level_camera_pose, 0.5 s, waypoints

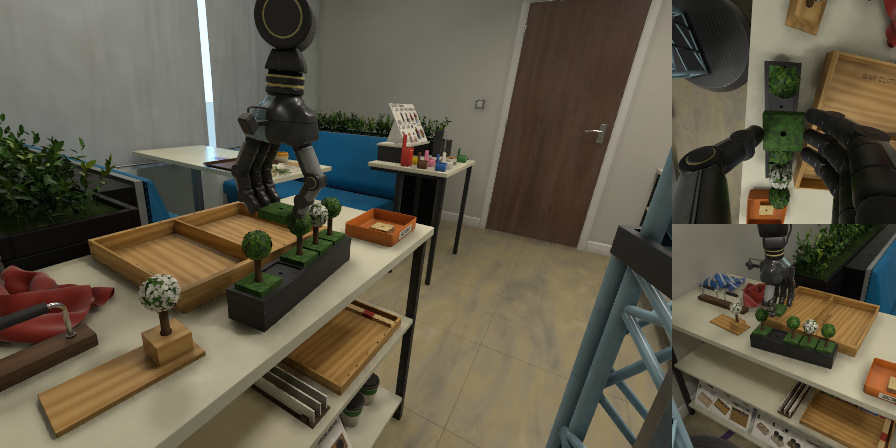R -90 170 578, -5 100 3, -88 -6 46, 52, tips 0 -39 175, 30 36 178, 0 36 178, -30 36 178. Camera 364, 1 34 94, 100 -4 0
R478542395495600503412494546052t500500500i500500500m500500500r500500500

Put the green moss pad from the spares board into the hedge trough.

R477562395495600503412494547037t500510498i500495499m500495499r500495499
